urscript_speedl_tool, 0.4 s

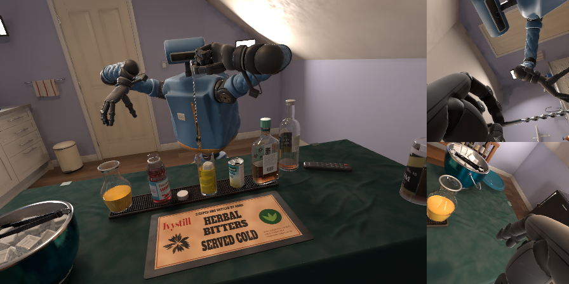R -404 200 865, 0 100 0, -58 0 -81, 96, tips 17 -13 122, 29 106 123, 6 107 125, -18 107 121. L -66 20 645, -99 15 -8, 13 39 -91, 0, tips 17 -37 107, 24 -51 109, 6 -45 63, -14 -43 56. Camera 1218, -3 37 93, 100 9 0

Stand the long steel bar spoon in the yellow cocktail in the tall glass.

speedl(in_tool([0.000, 0.000, 0.000, 0.00, 0.00, 0.00]), a=5) # right
rq_move(0) # right
set_thumb([0.000, 0.000, 0.000]) # right
set_index([0.000, 0.000, 0.000]) # right
set_middle([0.000, 0.000, 0.000]) # right
set_ring([0.000, 0.000, 0.000]) # right
speedl(in_tool([0.029, 0.049, -0.006, 0.00, 0.00, 0.00]), a=5) # left
rq_move(255) # left
set_thumb([0.000, 0.000, 0.000]) # left
set_index([0.000, 0.000, 0.000]) # left
set_middle([0.000, 0.000, 0.000]) # left
set_ring([0.000, 0.000, 0.000]) # left
